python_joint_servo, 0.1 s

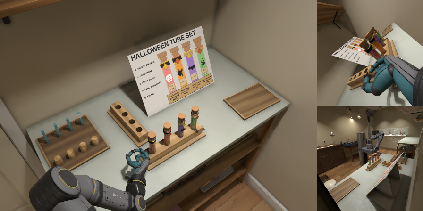R joints -22 57 -40 142 25 -75 133, 434 -209 106, 100 -2 -2, -3 -98 -21, 7, tips 15 24 91, 15 51 92, 5 36 58. Torso joints 597. Base. Camera -68 28 960, 55 -39 -74, -58 -82 0
arm.servo_j([-0.389, 0.989, -0.703, 2.474, 0.433, -1.306, 2.324])
arm.gripper.move(0.007)
arm.move_thumb(0.015, 0.024, 0.091)
arm.move_index(0.015, 0.051, 0.092)
arm.move_middle(0.005, 0.036, 0.058)
torso.move(0.597)
base.move(0.000, 0.000, 0.000)

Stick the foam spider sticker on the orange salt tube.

arm.servo_j([-0.292, 1.048, -0.756, 2.506, 0.318, -1.414, 2.417])
arm.gripper.move(0.004)
arm.move_thumb(0.014, 0.026, 0.090)
arm.move_index(0.015, 0.048, 0.090)
